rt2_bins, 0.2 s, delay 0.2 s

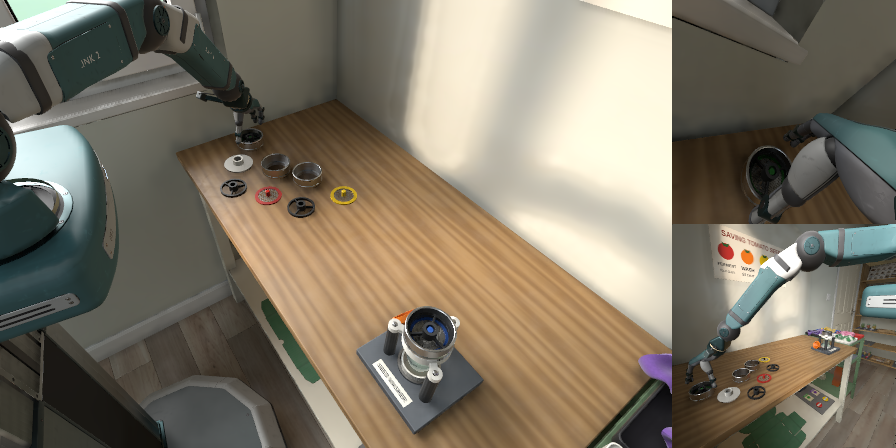R 469 601 57, -9 10 -99, 72 70 1, 96, tips 15 -11 123, 21 104 125, 4 105 125. Camera 259 -436 718, 30 62 -72, 90 -43 0

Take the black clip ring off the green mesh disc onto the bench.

0 129 128 129 129 131 125 0 128 128 128 128 128 128 128 128 128
